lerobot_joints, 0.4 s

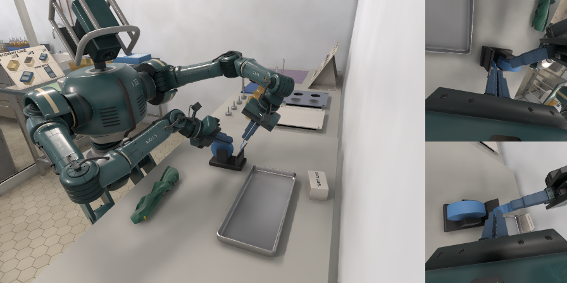R joints 77 13 -81 108 44 -51 160, 438 171 996, 41 75 -53, 65 17 74, 4. L joints 105 31 -107 64 -53 108 -41, 487 211 1012, -47 -13 -87, -84 -23 49, 2. Torso joints 355. Base. Camera 933 -485 1440, -57 67 -48, 77 63 -5
{"right_j1.pos": 76.6, "right_j2.pos": 13.4, "right_j3.pos": -81.3, "right_j4.pos": 108.0, "right_j5.pos": 44.4, "right_j6.pos": -50.6, "right_j7.pos": 160.4, "right_grip.pos": 4, "left_j1.pos": 105.3, "left_j2.pos": 31.3, "left_j3.pos": -106.6, "left_j4.pos": 63.9, "left_j5.pos": -52.9, "left_j6.pos": 108.2, "left_j7.pos": -41.0, "left_grip.pos": 1, "t1.pos": 354.8, "forward.pos": 0.0, "left.pos": 0.0, "turn_left.pos": 0.0}

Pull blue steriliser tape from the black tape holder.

{"right_j1.pos": 76.6, "right_j2.pos": 13.4, "right_j3.pos": -81.3, "right_j4.pos": 108.0, "right_j5.pos": 44.4, "right_j6.pos": -50.6, "right_j7.pos": 160.4, "right_grip.pos": 6, "left_j1.pos": 103.8, "left_j2.pos": 29.0, "left_j3.pos": -106.9, "left_j4.pos": 58.4, "left_j5.pos": -53.5, "left_j6.pos": 109.8, "left_j7.pos": -43.9, "left_grip.pos": 4, "t1.pos": 354.8, "forward.pos": 0.0, "left.pos": 0.0, "turn_left.pos": 0.0}
